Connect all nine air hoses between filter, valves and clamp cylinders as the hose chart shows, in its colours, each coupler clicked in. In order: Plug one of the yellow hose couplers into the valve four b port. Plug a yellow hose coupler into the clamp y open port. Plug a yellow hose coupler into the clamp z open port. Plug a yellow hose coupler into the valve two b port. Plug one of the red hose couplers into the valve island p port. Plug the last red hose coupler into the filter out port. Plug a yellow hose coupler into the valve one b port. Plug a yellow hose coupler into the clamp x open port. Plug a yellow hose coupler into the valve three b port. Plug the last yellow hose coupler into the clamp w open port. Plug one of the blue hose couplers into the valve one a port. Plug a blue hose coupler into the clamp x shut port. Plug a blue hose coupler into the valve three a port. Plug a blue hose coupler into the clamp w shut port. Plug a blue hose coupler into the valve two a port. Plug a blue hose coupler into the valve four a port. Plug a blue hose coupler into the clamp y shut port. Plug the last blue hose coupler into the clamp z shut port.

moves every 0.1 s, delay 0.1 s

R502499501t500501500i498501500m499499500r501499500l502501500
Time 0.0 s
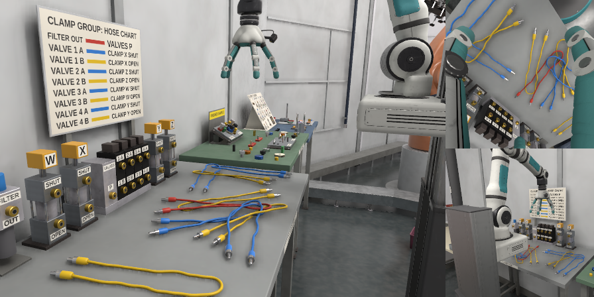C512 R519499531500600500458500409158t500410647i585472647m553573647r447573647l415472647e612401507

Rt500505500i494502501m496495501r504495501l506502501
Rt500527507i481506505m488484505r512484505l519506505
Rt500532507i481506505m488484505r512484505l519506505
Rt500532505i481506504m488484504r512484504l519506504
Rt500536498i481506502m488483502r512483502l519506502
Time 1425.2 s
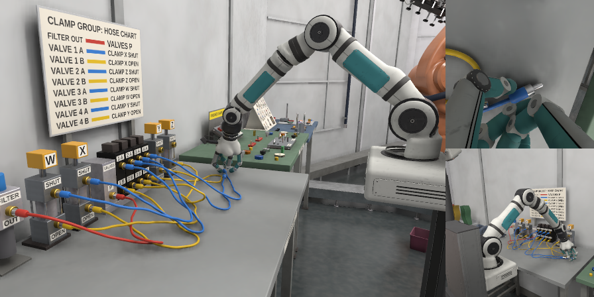C512 R502593580489594532586493550035t500480644i480506593m517523646r492527647l513504624e575469519

R501501500r499489501
R501500500r495486499
Rr491489499
Rr489493498
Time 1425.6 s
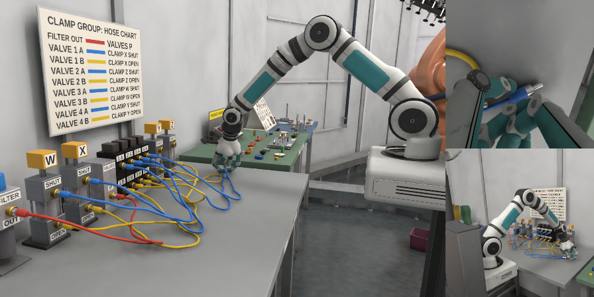C512 R502593580489594532586493550027t500480644i480506593m517523646r493513646l513504624e575469519

Rt500502500r490494499
Rt500509502r498495501
Rt500508502r506494499
Rt500507502r511498499
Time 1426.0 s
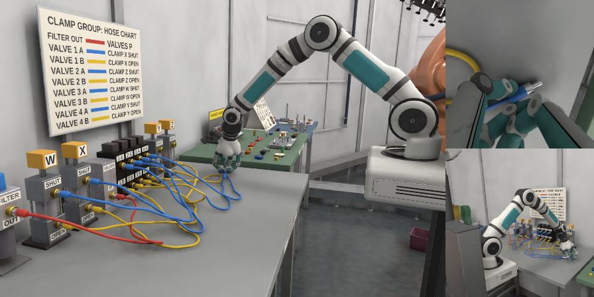C512 R502593580489594532586493550024t500484646i480506593m517523646r488508645l513504624e575469519

Rt500510500r514500499
Rt500513498r516501498
Rt500514495
Rt500512492r506493496
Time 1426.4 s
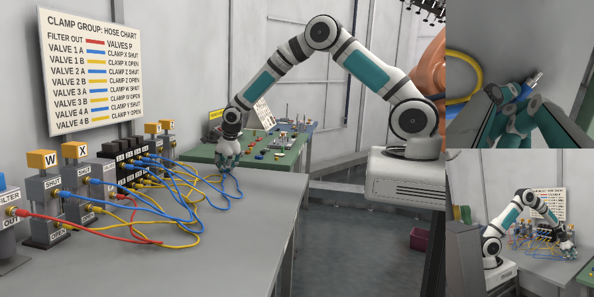C512 R501593580489594532586493550019t500493648i480506593m517523646r502516648l513504624e575469518

Rt500500497r495487496
Rt500487502r489492499
Rt500485503r485497501
Rt500485502r484499501
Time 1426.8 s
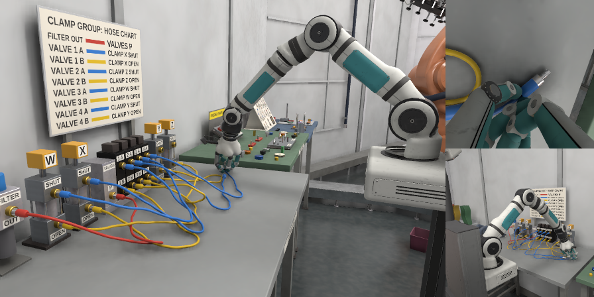C512 R502593580489594532586493550018t500486646i480506593m517523646r494507646l513504624e575469519

Rt500489501r491502501
Rt500499498r496503502
Rt500514492r501506503
R501500499t500523489r506508503
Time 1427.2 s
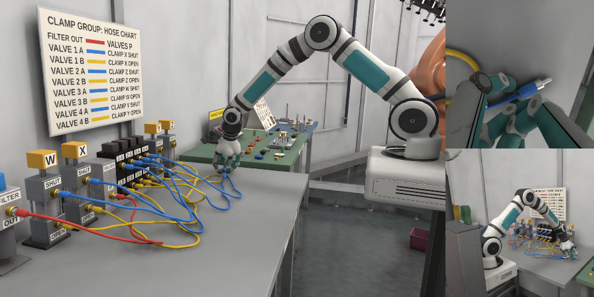C512 R502593580489594532586493550025t500480646i480506593m517523646r489507645l513504624e576469519

Rt500511498r510508502
Rt500499504r510506501
Rt500491508r505502501
Rt500487509r497496500
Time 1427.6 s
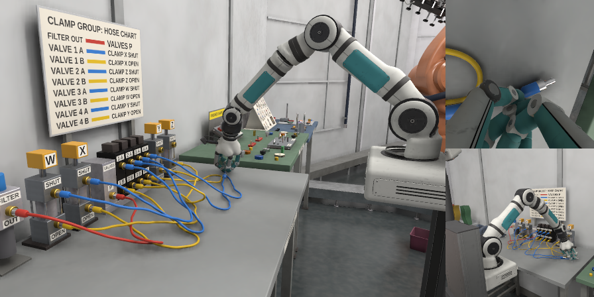C512 R502593580489594532586493550017t500494642i480506593m517523646r500516648l513504624e575469518

Rt500487508r494494499
Rt500494505r495494499
Rt500500501r498496499
Rt500506496
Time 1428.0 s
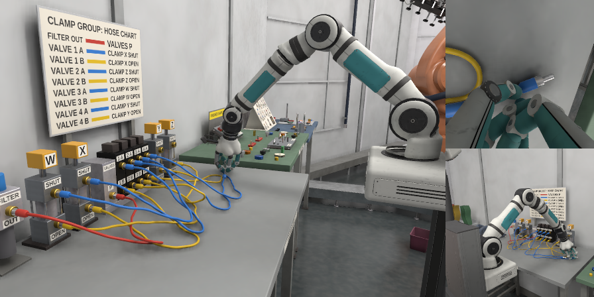C512 R502592580489594532586493550016t500492645i480506593m517523646r494509647l513504624e576468518

Rt500506495r500499500
R502501501t500503496
Rt500501497
Rt500499498r499499500
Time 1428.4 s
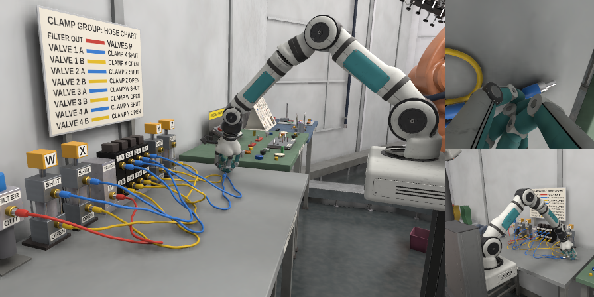C512 R502593580489594532586493550012t500497640i480506593m517523646r495508647l513504624e576469518

Rt500500497
Rt500501499
Rt500501500r498500500
Rt500501501r497500500
Rt500500501
Rt500500501
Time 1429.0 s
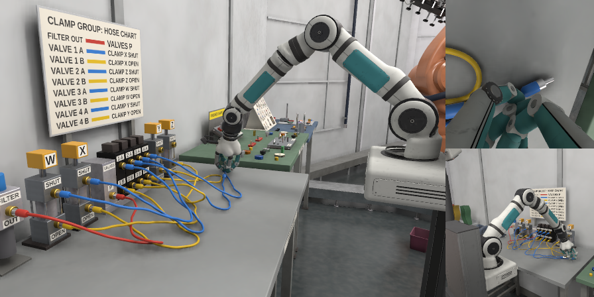C512 R502593580489594532586493550012t500497639i480506593m517523646r493508646l513504624e576469519

hold
R501499500t500500501r499500501
R501498500r500500501
R501497500t500499501r501500501
R501497500t500499501r502499501
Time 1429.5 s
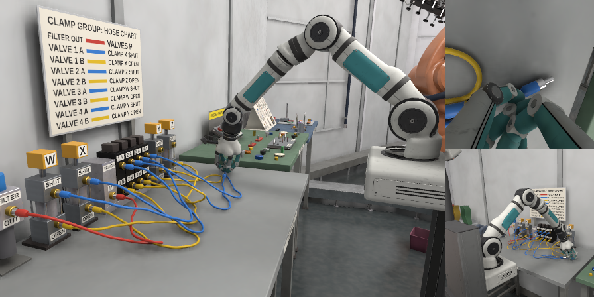C512 R502593580489594532586493550013t500497640i480506593m517523646r493508647l513504624e576468518

Rr502500500
R501498500r501500499
Rt500499501
hold
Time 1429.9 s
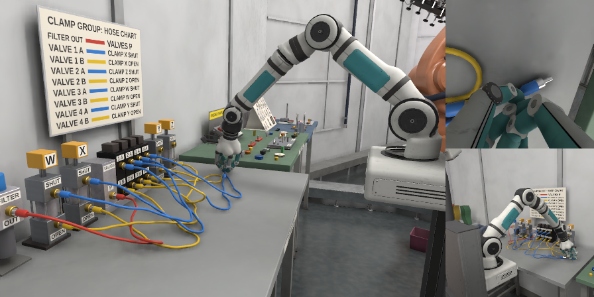C512 R502592580489594532586493550012t500496641i480506593m517523646r494508647l513504624e576468518

Rt500492501r496505500
Rt500491501
Rr497504500
hold
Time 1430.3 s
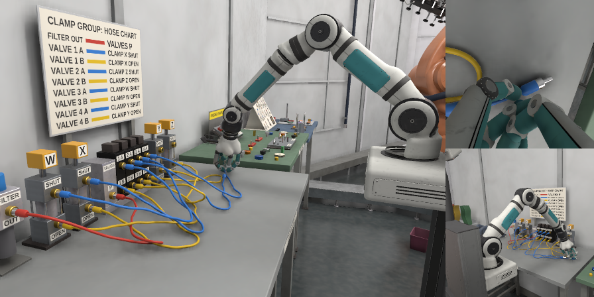C512 R502592580489594532586493550021t500488642i480506593m517523646r491512647l513504624e576468518

hold
Rt500499501
Rt500499501
Rt500498502
Rt500498502
Rt500497502
Rt500497502
hold
hold
Rt500504500r501499500
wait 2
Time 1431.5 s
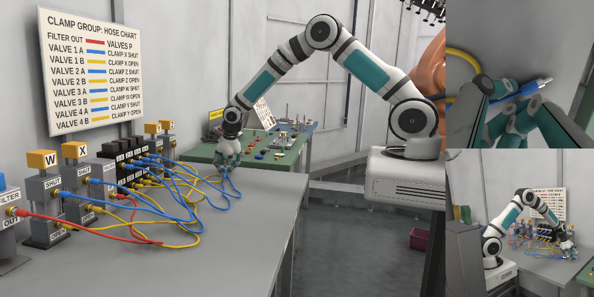C512 R502592580489594532586493550024t500484647i480506593m517523646r491513647l513504624e576468518

hold
Rr500499500
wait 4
R501499500498500500500
R500500501496500500500
